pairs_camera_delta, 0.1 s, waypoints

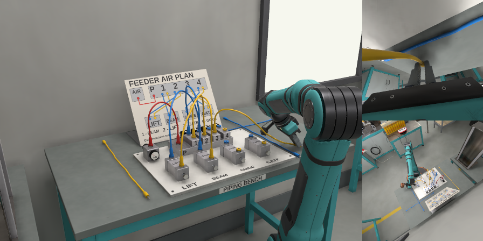R 477 92 1425, 58 71 41, -25 -33 91, 12. Camera 623, -3 -94 -35

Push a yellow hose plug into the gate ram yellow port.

position x=-2 y=-48 z=-17 rotation rx=+0.1 ry=+0.0 rz=+0.0 grip=-12
